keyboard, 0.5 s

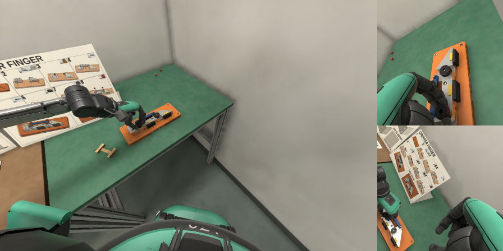R -43 26 384, 0 100 0, -91 0 42, 8, tips 15 31 125, 15 63 125, 6 43 74, -10 40 66, -21 39 59. L -216 398 330, -1 100 -1, -42 -1 -91, 19, tips 16 -31 124, 23 -65 125, 6 -65 125, -10 -41 59, -21 -40 54. Base. Camera 452, -1 78 63, 100 2 0

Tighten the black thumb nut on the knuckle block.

R> x1 L> a1 w1 e44 x15 thumb -1 6 2 index 1 -4 1 middle 0 -4 0 ring 0 0 -2 little 0 -1 -1
